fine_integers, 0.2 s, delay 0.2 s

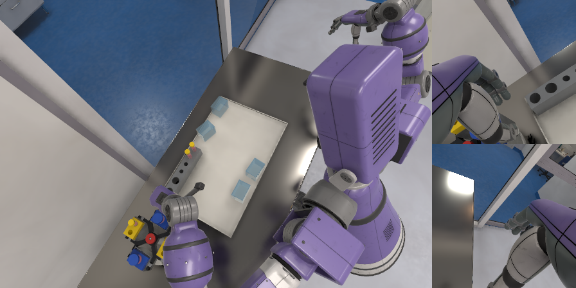R 323 -517 283, 0 -1 -100, 96 -27 0, 96, tips 15 -12 123, 21 106 124, 4 106 125, -12 107 122. L 437 348 215, 1 0 -100, -98 -18 -1, 37, tips 14 -21 124, 23 -73 125, 7 -73 125, -10 -40 65. Base. Camera 150 319 1030, 34 -25 -91, -76 -65 -11
32301,-51704,28269,24947,19005,-32,9600,1504,-1200,12308,2108,10567,12423,400,10620,12530,-1250,10670,12162,43658,34793,21477,-24089,20050,-88,3691,1448,-2082,12386,2346,-7270,12505,669,-7276,12503,-999,-4037,6519,0,0,0

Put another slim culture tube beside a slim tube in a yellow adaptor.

32277,-51715,28268,24949,19010,-10,9600,1493,-1193,12310,2113,10562,12425,393,10616,12531,-1256,10666,12164,50536,24780,19533,-23802,20457,-68,3704,1464,-2051,12387,2334,-7285,12503,666,-7283,12499,-1001,-4025,6564,3,-2,1
